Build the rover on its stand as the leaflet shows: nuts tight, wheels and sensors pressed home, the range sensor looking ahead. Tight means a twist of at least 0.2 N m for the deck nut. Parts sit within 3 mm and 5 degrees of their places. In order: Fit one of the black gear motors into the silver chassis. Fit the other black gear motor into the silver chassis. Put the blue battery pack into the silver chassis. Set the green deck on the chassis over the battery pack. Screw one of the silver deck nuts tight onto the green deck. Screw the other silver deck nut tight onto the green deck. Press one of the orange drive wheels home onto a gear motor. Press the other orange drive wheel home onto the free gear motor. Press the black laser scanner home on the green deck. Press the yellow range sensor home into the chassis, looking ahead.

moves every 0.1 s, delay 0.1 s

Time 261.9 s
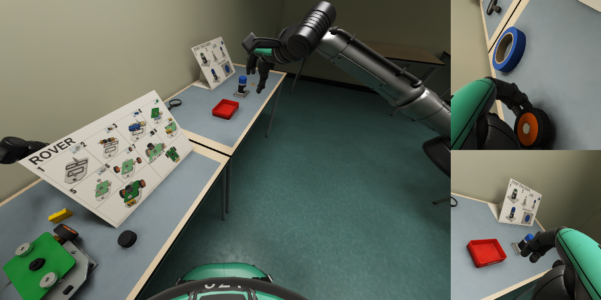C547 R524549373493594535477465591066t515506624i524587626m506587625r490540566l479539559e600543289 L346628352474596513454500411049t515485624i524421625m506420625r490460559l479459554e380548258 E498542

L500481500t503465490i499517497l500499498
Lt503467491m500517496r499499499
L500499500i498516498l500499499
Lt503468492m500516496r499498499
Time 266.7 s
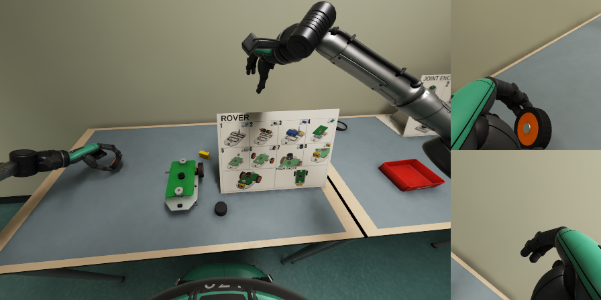C547 R524550373492593535477465591066t515506624i524587626m506587625r490540566l479539559e600543289 L387624346546588513479525405049t515485624i524421625m506420625r490457556l478458551e376551247 E498542

L534498484499498477500e502519481
L537498483499498477500e504525478
L539498481499498476500e507531475
L540498479499498474500e511535474
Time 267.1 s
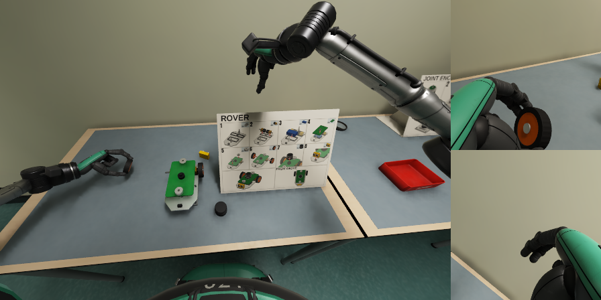C547 R524550373492594535477465591066t515506624i524587626m506587625r490540566l479539559e600543289 L403622339572568515492529405049t515485624i524421625m506420625r490457556l478458551e376558238 E498542

L543498478498498472500e516538473
L542498478498499472500e519536475
L534499482499499478500e518530481
L523499489499500485500e514520488
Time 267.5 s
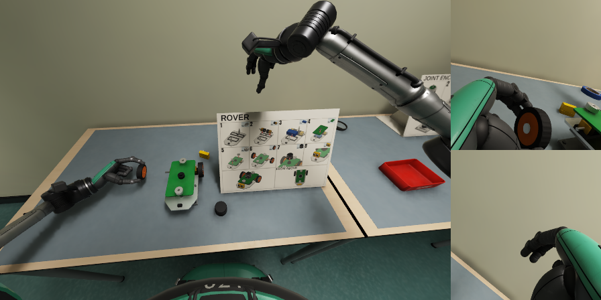C547 R524549373492593535477465591066t515506624i524587626m506587625r490540566l479539559e600543289 L420620331591537516506527404049t515485624i524421625m506420625r490457556l478458551e382572227 E498542

L512499495499500492500
hold
hold
L507501501
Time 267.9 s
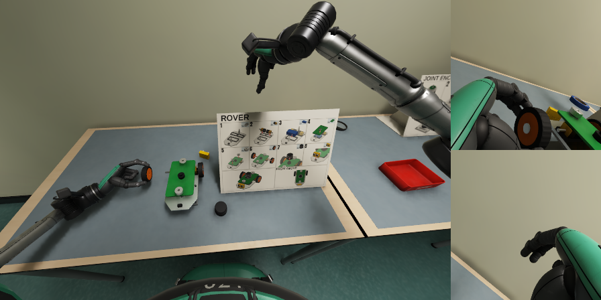C547 R524550373493593535477465591066t515506624i524587626m506587625r490540566l479539559e600543289 L425620329595528516509525404049t515485624i524421625m506420625r490457556l478458551e386577224 E498542

L516501502501501499500e510513499
L525501504501501498500e516520498
L528501505500500498500e519521497
L524501504500500499500e515516498
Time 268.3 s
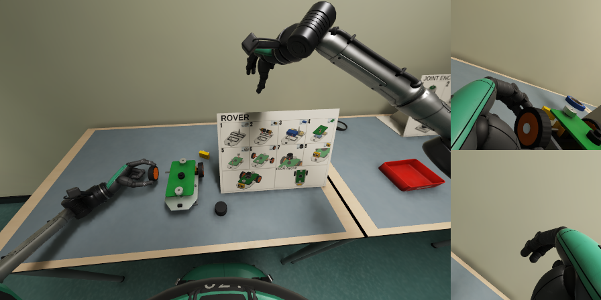C547 R524550373493594535477465591066t515506624i524587626m506587625r490540566l479539559e600543289 L432620330595526515508526404049t515485624i524421625m506420625r490457556l478458551e389582224 E498542

L516500501500500499500e510510498
L508500500t501468491m501516496
hold
hold
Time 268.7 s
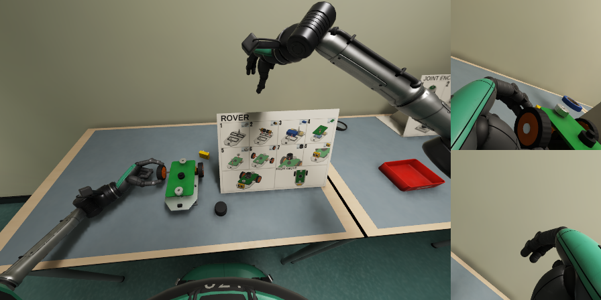C547 R524550373493593535477465591066t515506624i524587626m506587625r490540566l479539559e600543289 L438620331596525515509526404049t514485624i524421625m507420625r490457556l478458551e394587223 E498542

L500500500
Lt504467492i497516497m499516496
hold
hold
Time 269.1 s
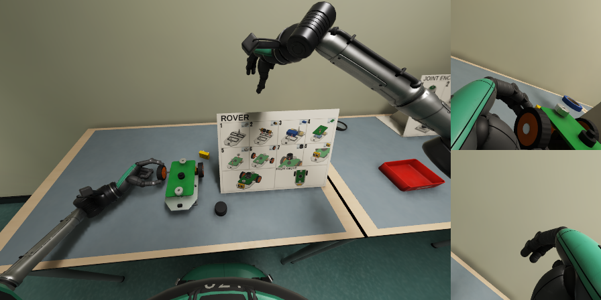C547 R524550373493593535477465591066t515506624i524587626m506587625r490540566l479539559e600543289 L438620331596525515509526404049t514485624i524421625m507420625r490457556l478458551e394587223 E498542

L500500499
hold
Lt504466491m500517496
L500500500
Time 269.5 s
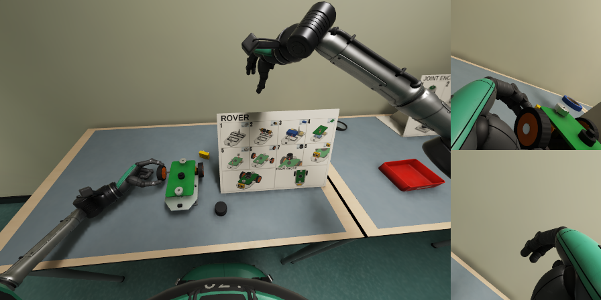C547 R524550373493593535477465591066t515506624i524587626m506587625r490540566l479539559e600543289 L438620330596525515509526404050t514485624i523421625m507420625r490457556l478458551e394587223 E498542

hold
L501500500
L503499501
L505499501500499501500e505505498
L505499500e507507497
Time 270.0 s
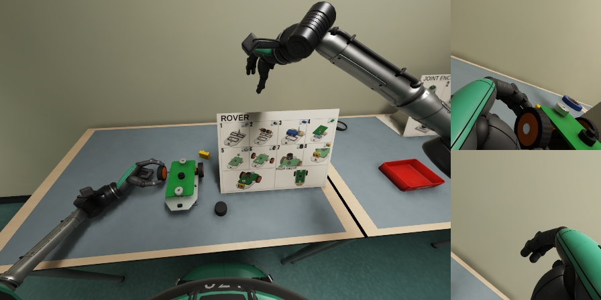C547 R524550373493593535477465591066t515506624i524587626m506587625r490540566l479539559e600543289 L439621331596525515509526404049t515485624i523421625m507420625r490457556l478458551e394587223 E498542

L504499500
hold
hold
hold
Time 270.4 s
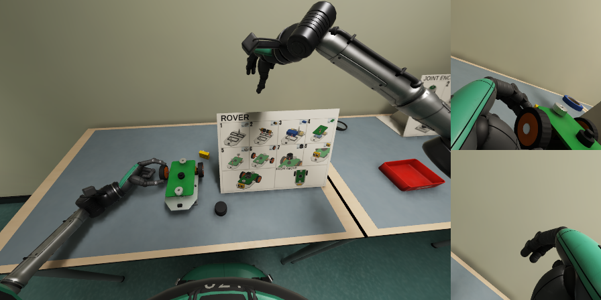C547 R524549373493593535477465591066t515506624i524587626m506587625r490540566l479539559e600543289 L440620331595526516509526404049t515485624i523421625m507420625r490457556l478458551e396588222 E498542

L503500500
L507500500t504467491e506505499
L509499500e509508499
L509499501
